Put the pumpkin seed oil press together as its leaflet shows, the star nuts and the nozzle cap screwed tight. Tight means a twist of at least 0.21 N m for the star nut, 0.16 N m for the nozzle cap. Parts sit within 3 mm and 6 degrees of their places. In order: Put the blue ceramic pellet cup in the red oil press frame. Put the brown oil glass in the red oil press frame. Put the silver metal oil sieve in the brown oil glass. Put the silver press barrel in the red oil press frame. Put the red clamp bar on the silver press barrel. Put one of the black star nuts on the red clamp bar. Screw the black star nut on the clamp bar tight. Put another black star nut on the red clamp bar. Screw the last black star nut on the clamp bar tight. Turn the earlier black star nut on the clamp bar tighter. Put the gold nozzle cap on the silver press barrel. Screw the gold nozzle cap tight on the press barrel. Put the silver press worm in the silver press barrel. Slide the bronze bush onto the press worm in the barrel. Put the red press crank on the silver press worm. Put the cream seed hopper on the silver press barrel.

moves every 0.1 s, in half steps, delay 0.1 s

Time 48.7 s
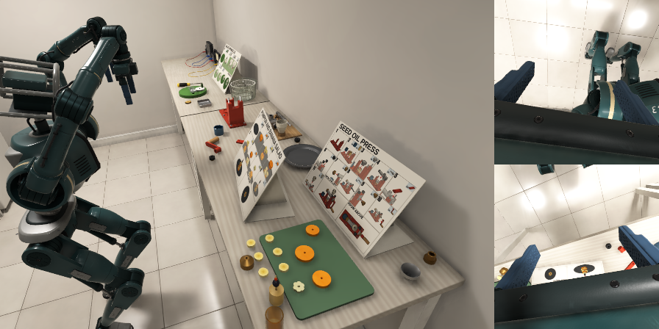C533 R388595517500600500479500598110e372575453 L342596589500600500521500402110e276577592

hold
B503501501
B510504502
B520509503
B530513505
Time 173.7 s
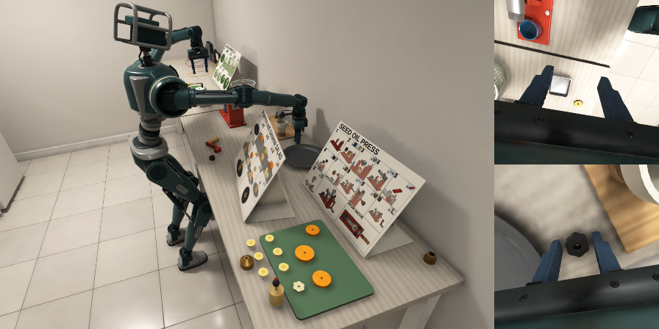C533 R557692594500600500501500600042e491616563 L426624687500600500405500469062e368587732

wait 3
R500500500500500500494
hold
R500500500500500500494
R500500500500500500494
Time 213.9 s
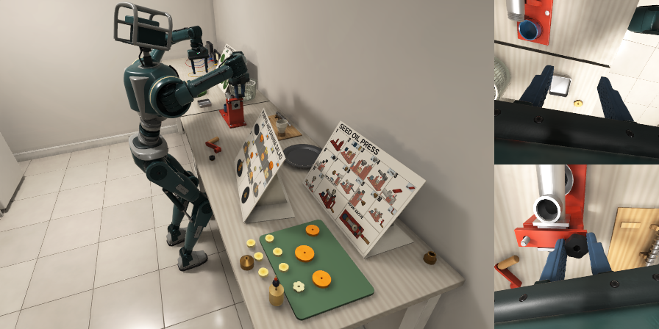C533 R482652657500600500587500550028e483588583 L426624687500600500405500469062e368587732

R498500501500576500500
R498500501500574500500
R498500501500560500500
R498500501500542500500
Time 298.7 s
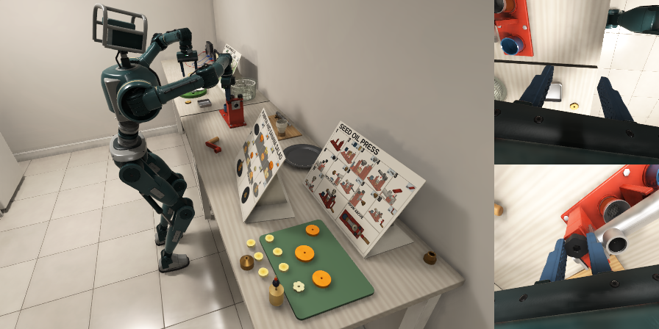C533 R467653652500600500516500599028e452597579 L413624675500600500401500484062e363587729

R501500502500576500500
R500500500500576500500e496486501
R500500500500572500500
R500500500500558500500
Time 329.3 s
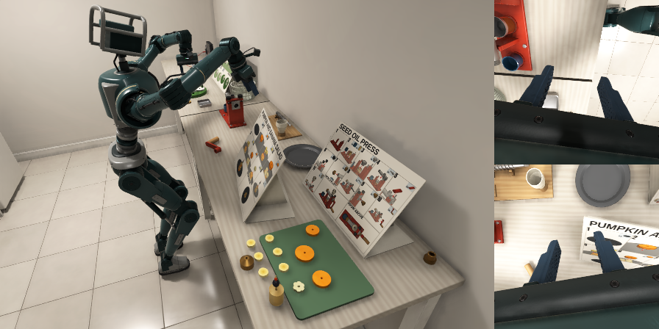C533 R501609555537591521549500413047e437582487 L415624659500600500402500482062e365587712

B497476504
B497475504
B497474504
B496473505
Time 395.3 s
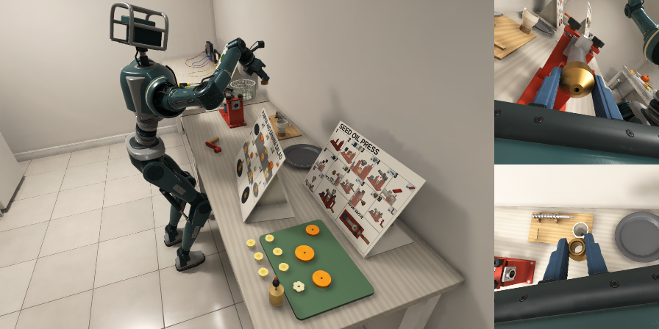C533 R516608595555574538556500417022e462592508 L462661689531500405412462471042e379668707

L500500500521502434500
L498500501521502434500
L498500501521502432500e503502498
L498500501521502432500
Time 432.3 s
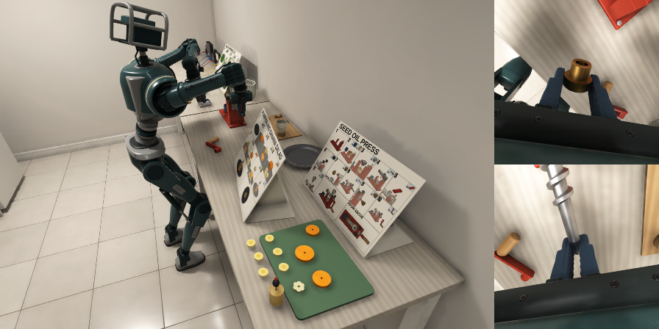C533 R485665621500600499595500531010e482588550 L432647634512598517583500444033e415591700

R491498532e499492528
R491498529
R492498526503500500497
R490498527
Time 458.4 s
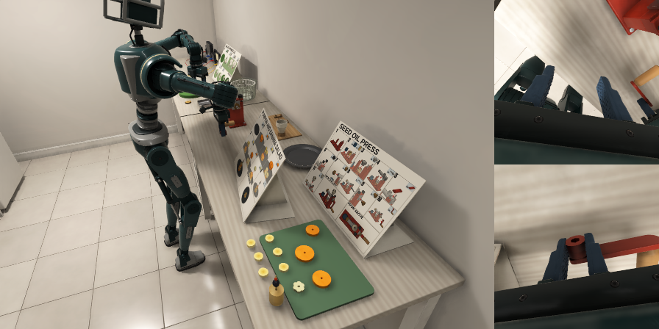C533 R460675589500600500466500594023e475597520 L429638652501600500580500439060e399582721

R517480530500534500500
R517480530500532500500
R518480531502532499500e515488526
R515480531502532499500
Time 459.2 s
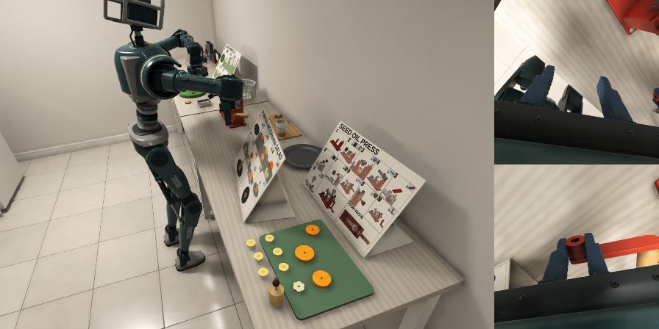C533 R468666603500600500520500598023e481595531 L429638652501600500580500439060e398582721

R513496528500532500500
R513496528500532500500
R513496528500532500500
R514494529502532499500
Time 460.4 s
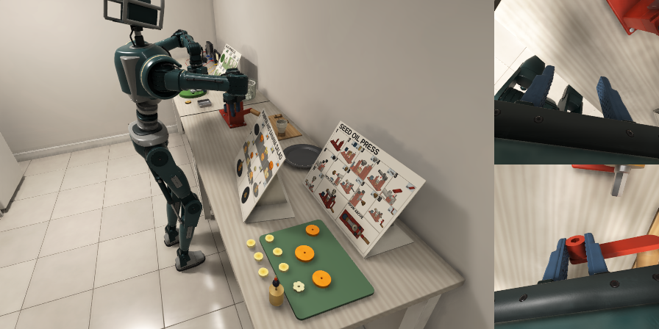C533 R476664621500600500580500560023e486597548 L429638652501600500580500439060e398582721

R513496528502532499500
R514496532500530500500
R513498535500526500500
R509500533499516498500
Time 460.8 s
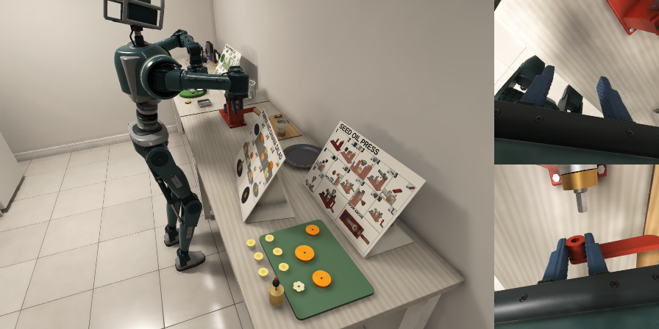C533 R480663629499600500593501536023e486597554 L429638652501600500580500439060e398582721

R505502531500508497500
R503502520502502499500
hold
R500498500500500500500
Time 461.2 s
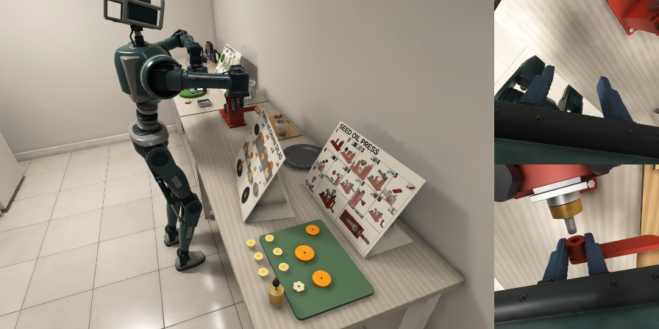C533 R481663634500600500595500531023e487598560 L429638652501600500580500439060e398582721

hold
hold
R500500503
R498500507499500498500
R496500508
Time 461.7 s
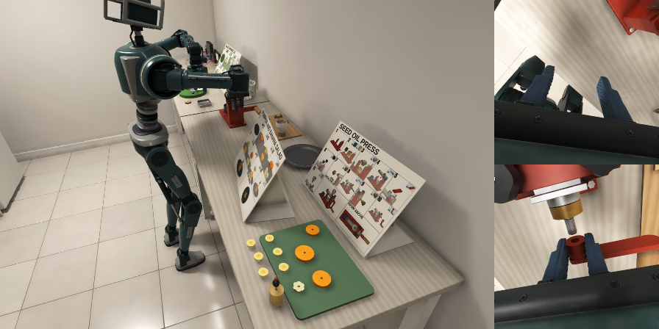C533 R480663634500600500595500531023e487598560 L429638652501600500580500439060e398582721

R498498507
R499498506
R499500506
R498500504
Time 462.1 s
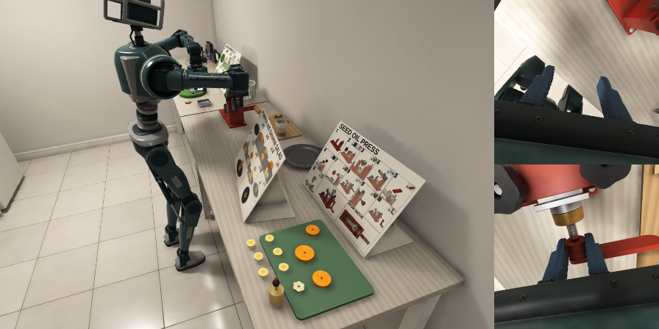C533 R480663636500600500595500531023e487598562 L429638652501600500580500439060e398582721

R498500504
R498500504
R498500504
hold
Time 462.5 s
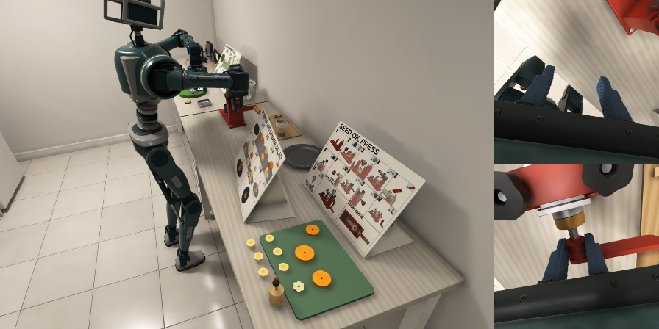C533 R479663637500600500595500531023e487598563 L429638652501600500580500439060e398582721

hold
R500500503
hold
R498500504
R498500504
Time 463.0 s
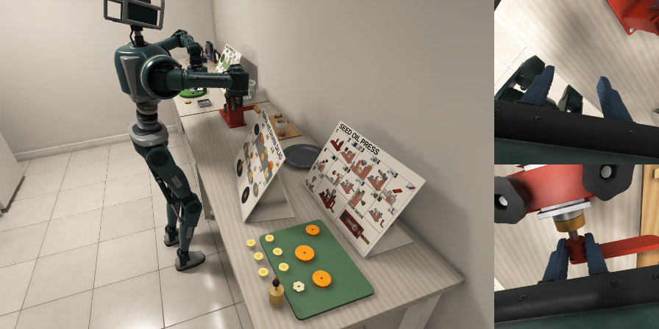C533 R479663637500600500595500531023e487598564 L429638652501600500580500439060e398582721

hold
R498500501
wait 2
R498500504
R496500508
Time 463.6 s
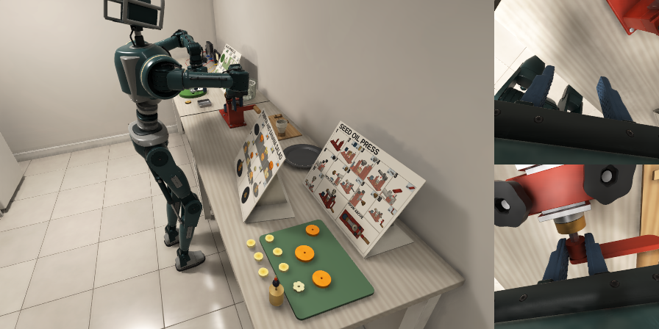C533 R479663638500600500595500531023e487598564 L429638652501600500580500439060e398582721

R496500508
R496500508
R496500508
R498500507
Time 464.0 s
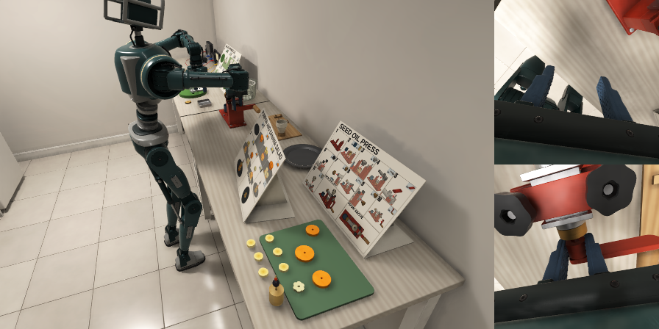C533 R479663640500600500595500531023e486598566 L429638652501600500580500439060e398582721

R498500507
R499500506
R499500506
R498500504
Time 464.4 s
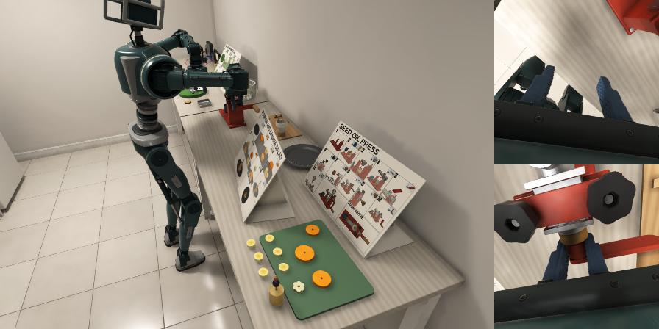C533 R478663641500600500595500531023e486599568 L429638652501600500580500439060e398582721

R498500504500500500500
hold
hold
R498500507
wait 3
R498500504
R498500501
R498500501499500506500
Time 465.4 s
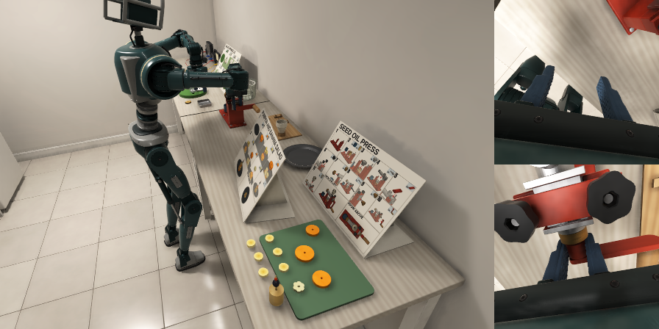C533 R478663641500600500595500531023e486599568 L429638652501600500580500439060e398582721

R497500502497500512500
R497500502495500516500
R497500502493500518500
R497500502494500519500
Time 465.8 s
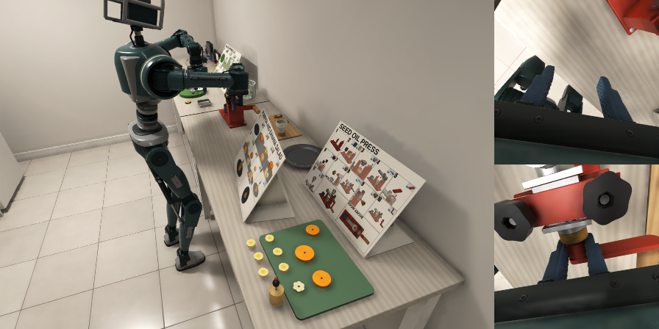C533 R478663641492600497595508531023e486599568 L429638652501600500580500439060e398582721

R496500501496500518500
R496500501496500511500
hold
hold
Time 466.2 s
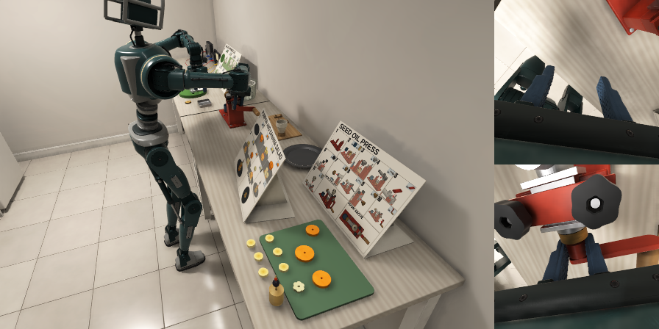C533 R478663641480598493593521530023e486601570 L429638652501600500580500439060e398582721

R498500501500500500500
R498500501500500503500
R498500501497500510500
R496500501495500516500
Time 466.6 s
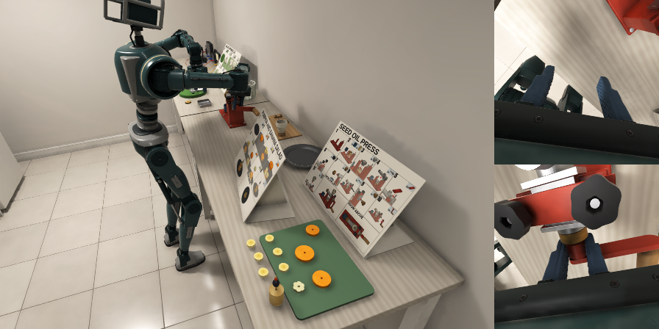C533 R478663641479598493593522530023e486601570 L429638652501600500580500439060e398582721

R496498501494500522500
R496498501492500526500
R496498501492500526500
R496498501492500526500
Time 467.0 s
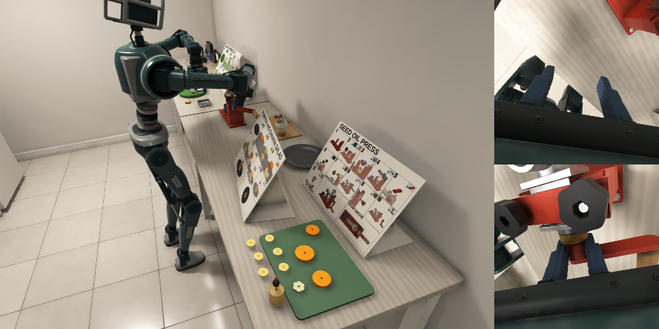C533 R477663641464593488588538529023e485603574 L429638652501600500580500439060e398582721

R496498501492500526500
R497498500492500526500
R497498500492500526500
R497498500494500525500
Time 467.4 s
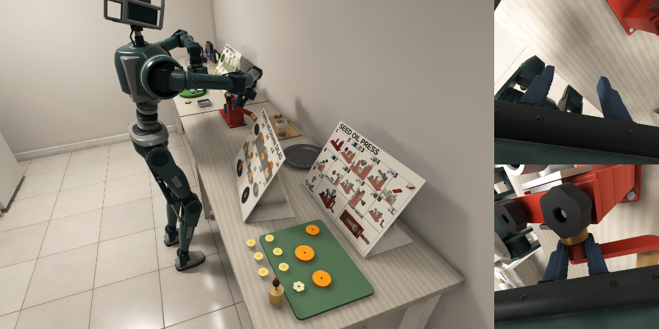C533 R477663640446583482579556525023e483606580 L429638652501600500580500439060e398582721

R497498500494500522500
R497498500495500516500
R497500500497500510500
R497500500
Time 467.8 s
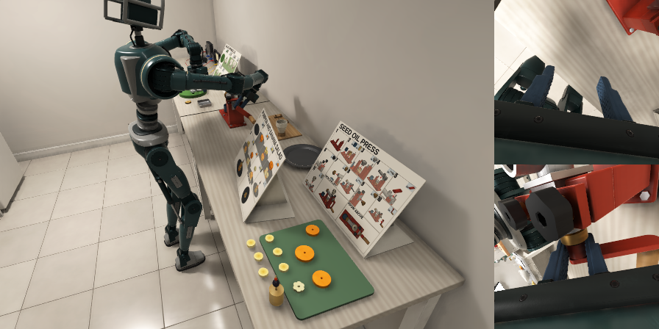C533 R477662640435573479569569522023e480609587 L429638652501600500580500439060e398582721

hold
hold
R497500500500500500514
R497500500500500500513
R499500498
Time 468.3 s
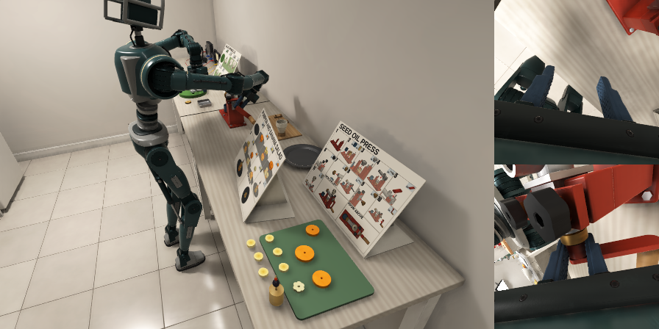C533 R477662640433571478567571522024e480609587 L429638652501600500580500439060e398582721

R502500499
hold
hold
hold
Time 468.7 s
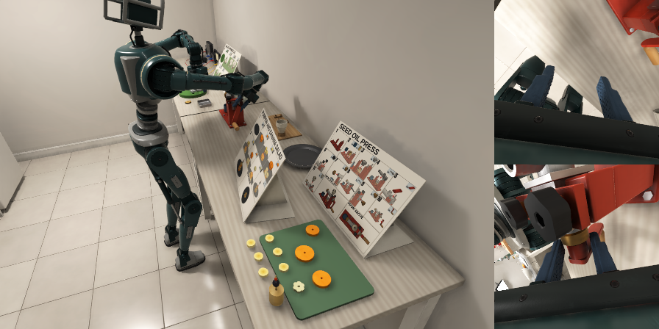C533 R477662640433571478567571522036e480609587 L429638652501600500580500439060e398582721

hold
hold
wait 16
R500500500500500500493
hold
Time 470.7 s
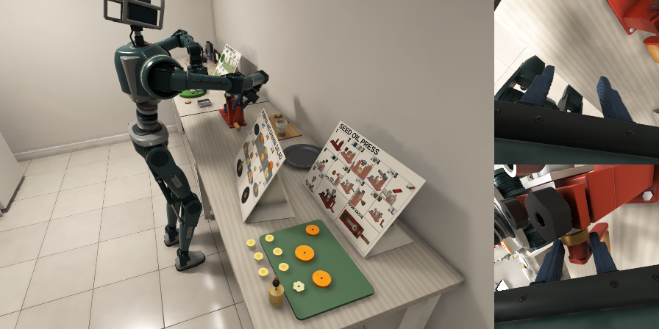C533 R477662640433571478567571522036e480609587 L429638652501600500580500439060e398582721

hold
R500500500500500500493
hold
R500500500500500500493
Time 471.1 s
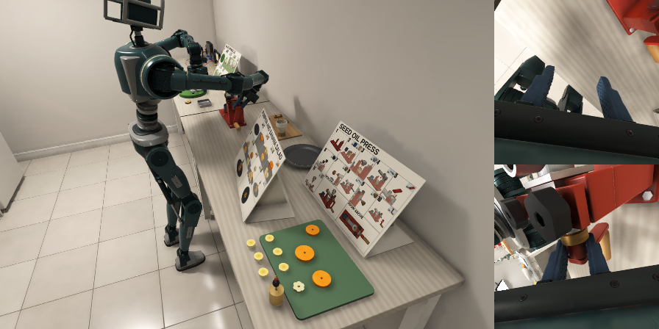C533 R477662640433571478567571522023e480609587 L429638652501600500580500439060e398582721

hold
hold
hold
hold
R500500500502500493500
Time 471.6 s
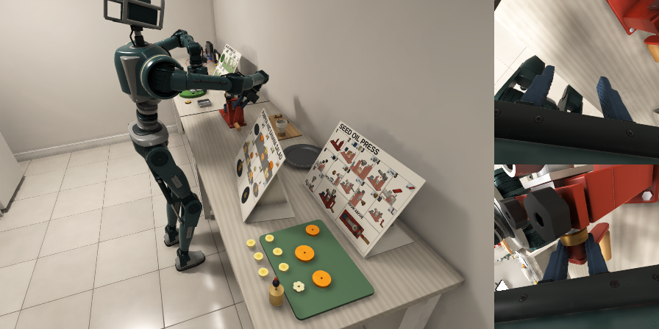C533 R477662640433571478567571522023e480609587 L429638652501600500580500439060e398582721

R501500502504500485500
R501500502506500481500
R500500503507500480500
R500500503507500480500
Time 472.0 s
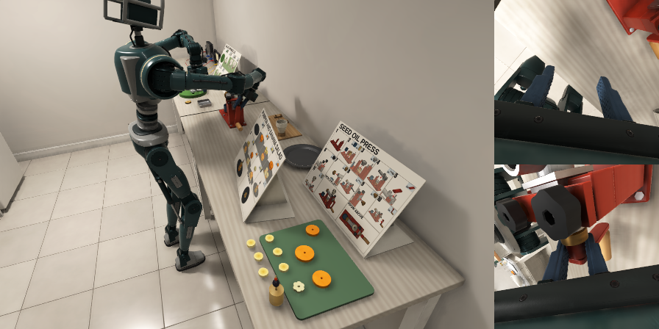C533 R477663640442579481575561524023e482608583 L429638652501600500580500439060e398582721

R501500504506500481500
R499500506505500484500
R499500506505500486500
R498498507
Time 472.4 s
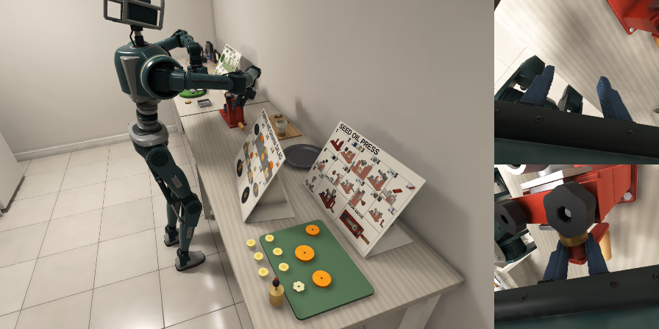C533 R477663640454587485583549527023e484605578 L429638652501600500580500439060e398582721

hold
hold
R497500502
R498500501500500500514
R498500501500500503505
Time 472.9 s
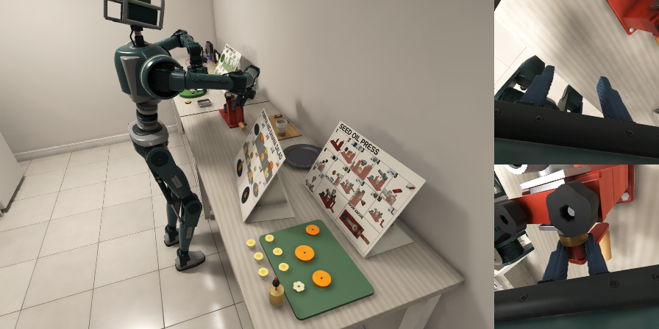C533 R477663641455588485584547527023e484605577 L429638652501600500580500439060e398582721

hold
hold
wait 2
R498500501
R500500503
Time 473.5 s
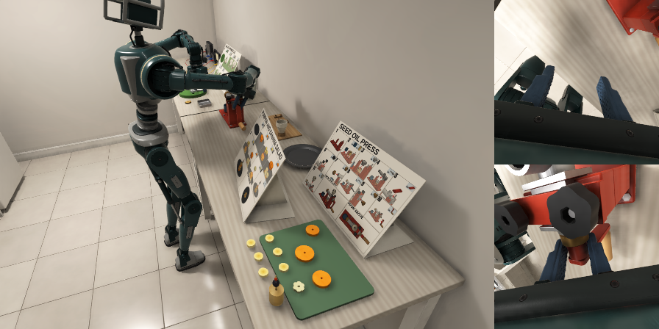C533 R477663641454588485583548527028e484605577 L429638652501600500580500439060e398582721

R499500506
R499500506
R499500506
R499500506
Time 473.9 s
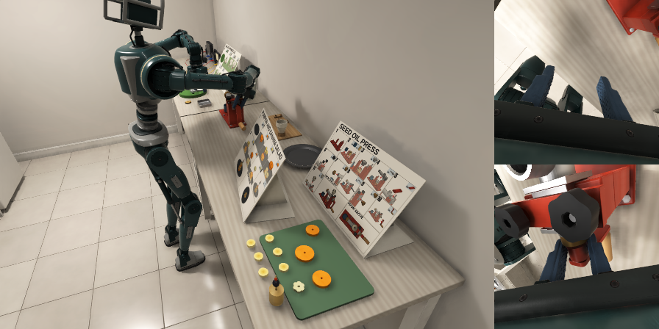C533 R477663641454588485583548527028e484605578 L429638652501600500580500439060e398582721

hold
hold
R500498500
R502498496502500499516
hold
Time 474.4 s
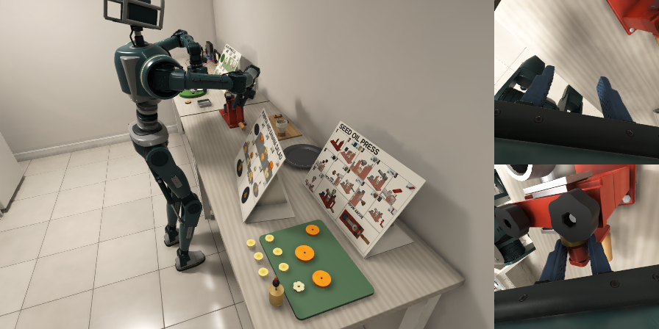C533 R477663641454588485583548527028e484605578 L429638652501600500580500439060e398582721

hold
hold
hold
hold
R508486501
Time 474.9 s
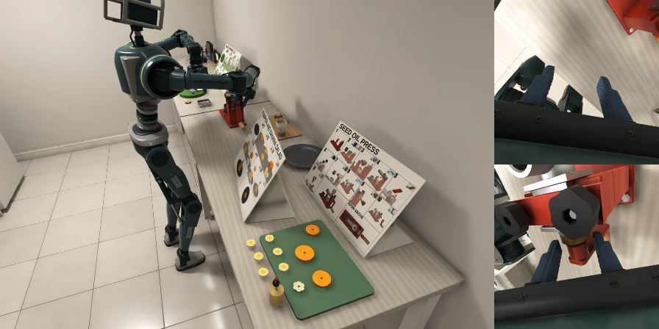C533 R477663641455588485583548528044e484605577 L429638652501600500580500439060e398582721

R517470502
R526458505
R535454504501500494507
R547466493503500490500
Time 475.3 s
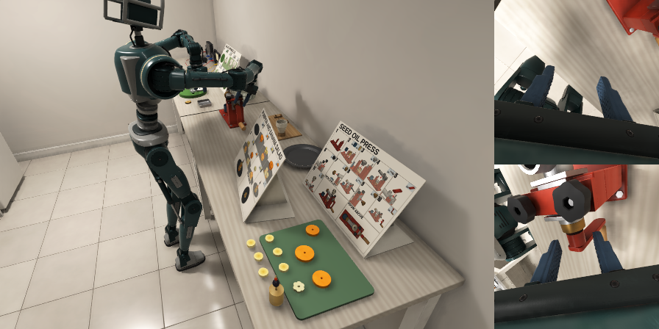C533 R482656642455588485584547528044e484602579 L429638652501600500580500439060e398582721

R558482477505500486514
R565496467506500481500
R570500463506500478508
R570502460508500477500
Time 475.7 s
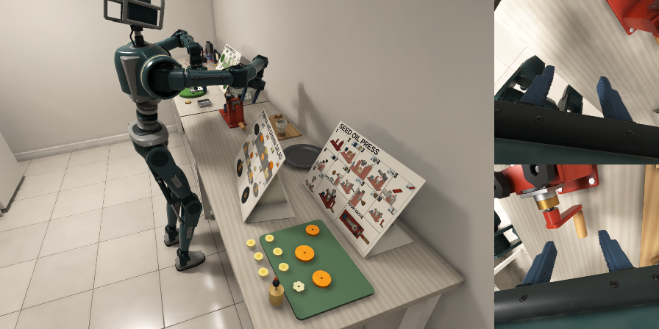C533 R495652636466593489589536529063e485597574 L429638652501600500580500439060e398582721

R571504462509500478507
R571504465507500480500
R573504463506500478504
R568510464506500481500
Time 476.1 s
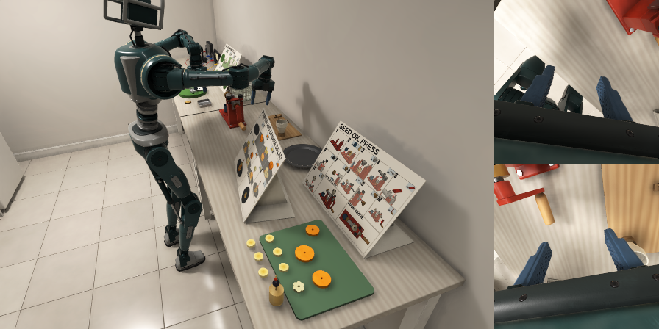C533 R511653628482598494593519531078e487595566 L429638652501600500580500439060e398582721

R565516464505500484500
R561524462503500488500
R559528461503500490500
R556528461503500490500
